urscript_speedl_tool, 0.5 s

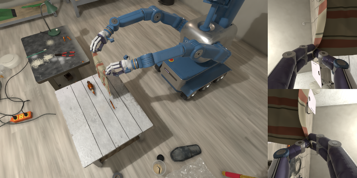R -255 655 754, -55 27 -79, -15 -96 -22, 0, tips 0 -12 144, 12 -1 146, -12 -1 146. L -141 654 565, -95 28 -13, 28 96 4, 0, tips 0 10 146, 12 -2 147, -12 -1 146. Camera 1266, 1 83 56, 100 -1 0

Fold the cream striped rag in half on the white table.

speedl(in_tool([-0.009, 0.008, 0.004, -0.04, 0.00, -0.01]), a=5) # right
rq_move(255) # right
set_thumb([0.000, 0.000, 0.000]) # right
set_index([0.000, 0.000, 0.000]) # right
set_middle([0.000, 0.000, 0.000]) # right
speedl(in_tool([-0.002, -0.008, 0.009, 0.04, 0.00, 0.00]), a=5) # left
rq_move(254) # left
set_thumb([0.000, 0.000, 0.000]) # left
set_index([0.000, 0.000, 0.000]) # left
set_middle([0.000, 0.000, 0.000]) # left
